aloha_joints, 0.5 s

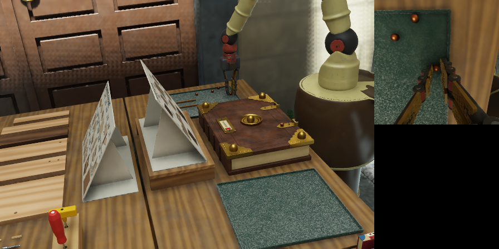R joints 58 16 39 95 0 31 -135, 308 -437 888, 0 0 -100, -98 21 0, 16. Torso joints 259. Base. Camera 1263 1250 1720, -34 -82 -46, -91 42 -7
[1.005, 0.274, 0.678, 1.651, -0.001, 0.533, -2.364, 0.12, 0.259, 0.000, 0.000, 0.000]

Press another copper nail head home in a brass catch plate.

[1.006, 0.275, 0.678, 1.650, -0.001, 0.534, -2.365, 0.00, 0.259, 0.000, 0.000, 0.000]
